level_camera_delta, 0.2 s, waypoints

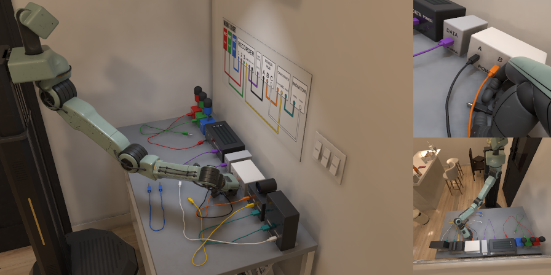R 52 1094 1321, -17 94 29, 83 -2 56, 10, tips 22 36 129, 24 76 130, 8 53 90, -13 49 80. Base. Camera 1894, -1 52 85, 100 1 0

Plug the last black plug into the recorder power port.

R500500500500500500496t500504500i500496500m500500500r500500500 B500500500
